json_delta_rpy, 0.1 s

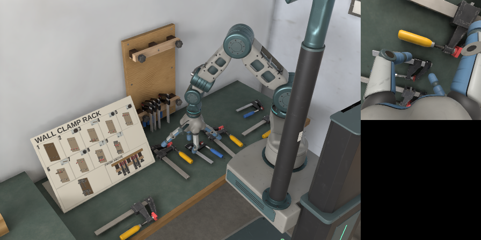R 457 113 34, 1 2 -100, 93 -36 0, 65, tips 0 -42 157, 124 0 138, 0 42 158, -124 0 138. Base. Camera -533 855 1119, 65 -45 -61, -57 -82 0

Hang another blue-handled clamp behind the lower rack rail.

{"arm": {"position": {"x": 0.2, "y": 0.1, "z": -3.0}}}
